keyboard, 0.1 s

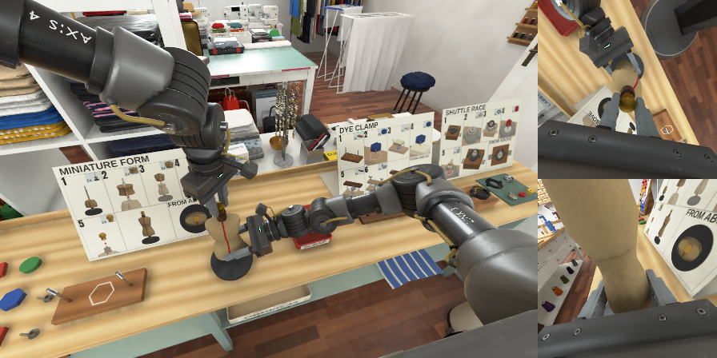R -118 568 314, -94 26 -23, -24 0 97, 58. L -115 389 315, 0 100 0, -49 0 -87, 24. Base. Camera 655, 0 69 72, 100 0 0

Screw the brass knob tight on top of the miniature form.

R> x10 L> x24
